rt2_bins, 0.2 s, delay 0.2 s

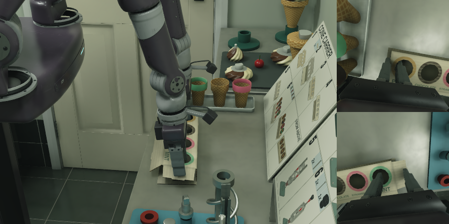R 404 -71 55, 11 -2 -99, 2 -100 2, 56. L 400 187 40, 11 3 -99, 3 -100 -3, 18. Base. Camera 491 -1043 777, -10 85 -51, 99 10 -3

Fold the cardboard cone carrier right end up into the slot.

0 129 130 127 127 127 128 179 128 128 128 128 128 128 221 128 128 128
